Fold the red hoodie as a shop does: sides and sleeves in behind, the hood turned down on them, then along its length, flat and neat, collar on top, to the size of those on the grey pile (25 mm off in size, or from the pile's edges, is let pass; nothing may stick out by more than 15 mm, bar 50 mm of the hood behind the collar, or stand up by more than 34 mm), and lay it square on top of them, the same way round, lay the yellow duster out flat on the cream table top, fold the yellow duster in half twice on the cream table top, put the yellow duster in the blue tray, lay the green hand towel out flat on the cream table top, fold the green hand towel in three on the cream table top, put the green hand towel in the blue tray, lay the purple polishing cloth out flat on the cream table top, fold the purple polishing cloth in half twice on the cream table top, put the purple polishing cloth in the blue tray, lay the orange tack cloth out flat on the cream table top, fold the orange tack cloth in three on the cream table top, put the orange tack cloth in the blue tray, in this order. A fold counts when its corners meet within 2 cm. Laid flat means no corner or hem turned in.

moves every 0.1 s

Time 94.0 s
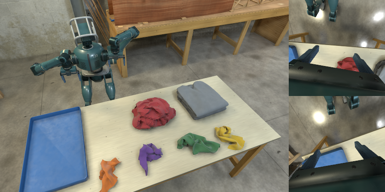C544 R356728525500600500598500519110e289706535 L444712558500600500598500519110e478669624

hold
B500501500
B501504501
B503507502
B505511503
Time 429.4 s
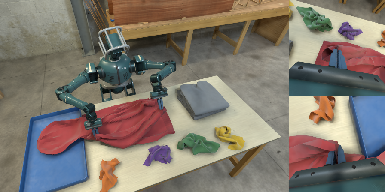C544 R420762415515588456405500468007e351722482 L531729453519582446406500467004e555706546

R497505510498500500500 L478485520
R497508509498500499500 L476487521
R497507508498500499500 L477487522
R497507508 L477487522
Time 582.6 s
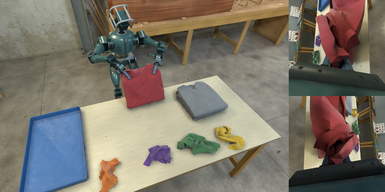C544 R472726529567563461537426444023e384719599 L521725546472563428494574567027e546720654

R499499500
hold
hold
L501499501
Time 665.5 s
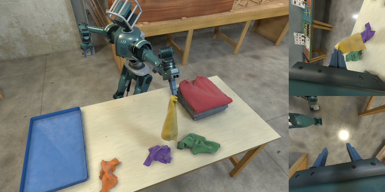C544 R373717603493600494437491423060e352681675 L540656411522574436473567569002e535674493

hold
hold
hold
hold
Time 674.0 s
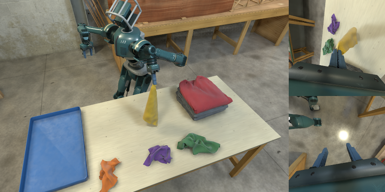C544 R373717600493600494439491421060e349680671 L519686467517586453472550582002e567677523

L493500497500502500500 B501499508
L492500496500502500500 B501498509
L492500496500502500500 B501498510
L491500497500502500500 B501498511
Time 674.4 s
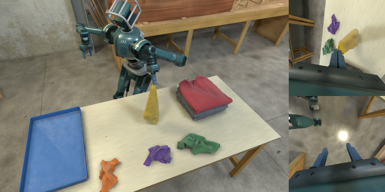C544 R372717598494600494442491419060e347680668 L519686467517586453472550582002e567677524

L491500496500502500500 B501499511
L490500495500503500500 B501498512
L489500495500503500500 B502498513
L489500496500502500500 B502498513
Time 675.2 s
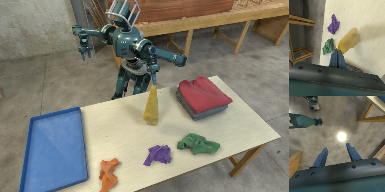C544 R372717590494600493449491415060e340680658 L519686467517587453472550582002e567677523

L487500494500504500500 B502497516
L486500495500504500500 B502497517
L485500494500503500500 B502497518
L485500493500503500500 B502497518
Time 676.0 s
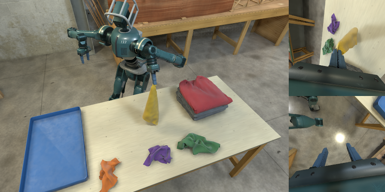C544 R372717580495600493458491409060e333680644 L519686467517587453472550582002e566679523

L482500492500504501500 B503497521
L482500493500505500500 B502497521
L483500493500505500500 B502497522
L483499492499504500500 B503497522
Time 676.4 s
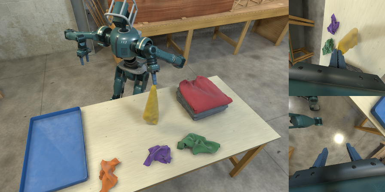C544 R372717573495600492465491407060e329680635 L519686467516587453472550582002e565680524

L481500492499504500500 B503496522
L480500492500505500500 B503496523
L481500493500505500500 B503496523
L482500492500505500500e488500488 B503497523
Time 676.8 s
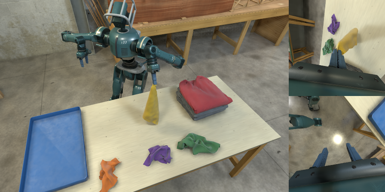C544 R373717567496600492470491405060e326680625 L519686467516586453472550582002e564681524

L481500492500504500500 B503497523
L480500492500504500500 B503496524
L480500492500505500500 B503496524
L479500492500505500500 B503496525
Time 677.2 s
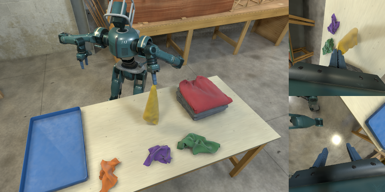C544 R375717560497600492478491403060e323680614 L519686467517587453472550582002e563682525

L480500491500505500500 B503496525
L480500491500505500500 B503496525
L479500492500505500500 B503496524
L480500492500505500500 B503496524
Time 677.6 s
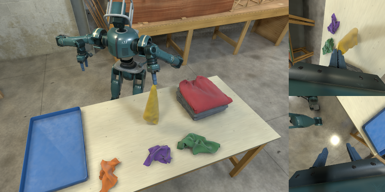C544 R377717553497600491486491401060e322680603 L519686467517587453472550582002e561682527

L480500492500505500500e490498490 B503496525
L480500492500505500500 B503497525
L479499491499505501500 B503497525
L479500491500505501500 B503496525
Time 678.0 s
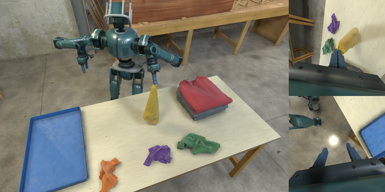C544 R380717546498600491494491401060e321680592 L520686467517587453472550582002e561682529

L479500492500505500500 B503496525
L479500492500505500500 B503496525
L480500491500505500500 B503496524
L481500491500505500500 B503496524
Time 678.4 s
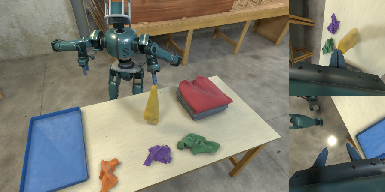C544 R383717540498600491501491400060e321680581 L520686467517587453472550582002e559681531

L480500492500505500500 B503496524
L480500492499505500500 B503496524
L480500492499505500500 B503496525
L481500492500505500500 B503497524
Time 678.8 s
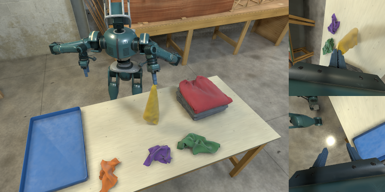C544 R387717534499600491509491401060e321680570 L520686467517586452472550582002e558681534

L481500492500505500500 B503497524
L480500492500505500500 B503496523
L481500492500504500500 B503496523
L481499492500504500500 B503497522
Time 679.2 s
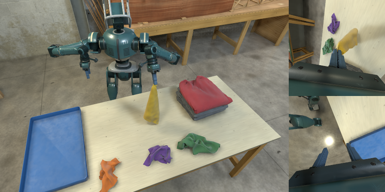C544 R391717528500600491516491402060e323680560 L520686467517587453472550582002e557680536

L482499492500505500500 B502497523
L483500493500505500500 B502496522
L482500493500504500500 B503496521
L481500492500504500500 B503497521
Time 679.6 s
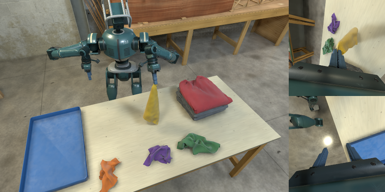C544 R395717523500600491523491403060e325680550 L520686467517587453472550582002e555680538

L483501492500504500500 B503497521
L484500494500504501500 B502497521
L484499494500504501500 B502497520
L484499493500504500500 B502497519
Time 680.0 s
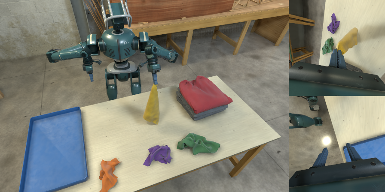C544 R399717519501600491529491405060e328680541 L520686468517587453471550582002e554679541

L485500493500504500500 B503497518
L485501494500504500500 B503497518
L485500494500504500500 B502497518
L486500494500503500500 B502497517
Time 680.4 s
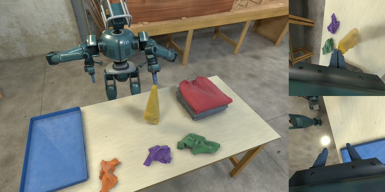C544 R403717515502600491534491406060e330680533 L520686467517587453472550582002e553678542

L486500495499503500500 B502497517
L487500494499503500500 B502498516
L488500494500503500500 B502498515
L489500495500503500500 B502498514
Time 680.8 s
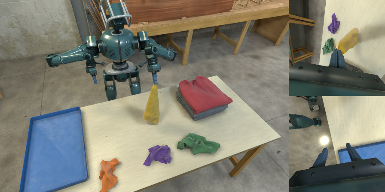C544 R406717512502600491539491408060e333680526 L520686467517586453471550582002e551678544

L488500496500503500500 B501498514
L489500496500503500500 B501498513
L490499496500502500500 B502498513
L490500495500502500500 B502498512
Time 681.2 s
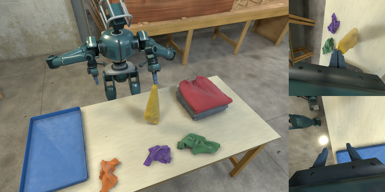C544 R410717510502600491543491410060e336680521 L520686468517586453471550582002e550677545

L490500495500502500500 B501498511
L492500497500502500500 B501498511
L492499498500502500500 B501498510
L493500496500502500500 B501499509
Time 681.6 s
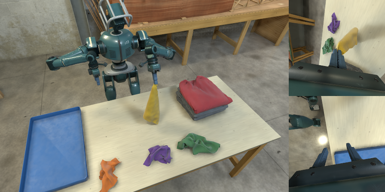C544 R412717508503600491546491411060e338680517 L520686468517587453471550582002e549677546

L493500496500502500500 B501499508
L495500498 B501499507
L495500498500501500500 B501499507
L494500498500502500500 B501499506
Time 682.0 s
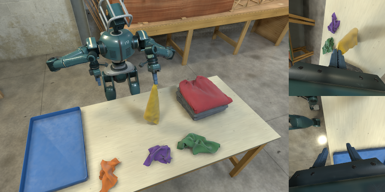C544 R414717507503600491548491413060e339680514 L521686468517587453471550582002e549676547

L496500498 B501499505
L497500499 B500499504
L497500499 B500499504
L497500499500501500500 B500500503
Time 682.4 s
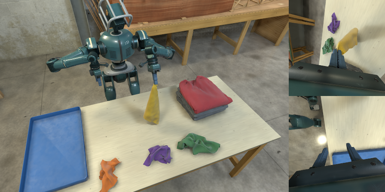C544 R415717506503600491549491413060e340680512 L520686468517586453471550582002e548676548

B501500502
hold
L495500498
L493500499500501500500 B501500500
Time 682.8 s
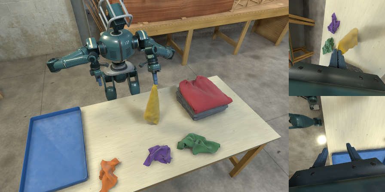C544 R415717505503600492549491413060e341680511 L520686467517587453471550582002e548676547

L495499503 B503499500
L499500506 B506498500
L500501508 B508498500
L499501510 B510498500
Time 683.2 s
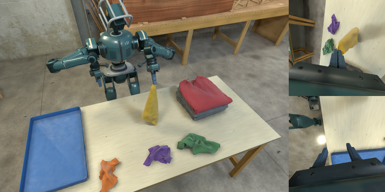C544 R415717504503600491549491413060e341680509 L519686467517586452472550582002e549676545

L499500511 B511497500
L499499513 B513497500
L499500513 B514497500
L500500514 B515496500
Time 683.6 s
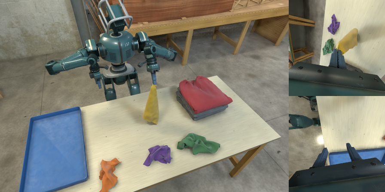C544 R416717497503600491549491413060e341680503 L519686467517586452472551582002e552677542

L499500515 B514496500
L498500514 B514496500
L499500514 B514497500
L499501513 B513497500
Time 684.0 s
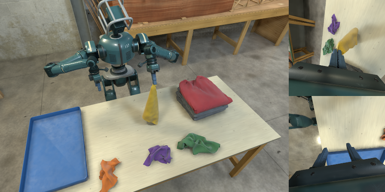C544 R417717491503600492549491413060e342680497 L519686467517586452472550582002e556678538

L499501511e503504503 B511497500
L499499510 B510497500
L499499509 B508498500
L500500506 B506499500
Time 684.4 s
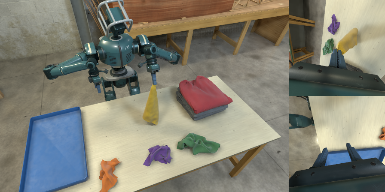C544 R417717486503600491549491413060e343681492 L519686467517586452472550582002e558679535

B504499500
L500499502
hold
hold
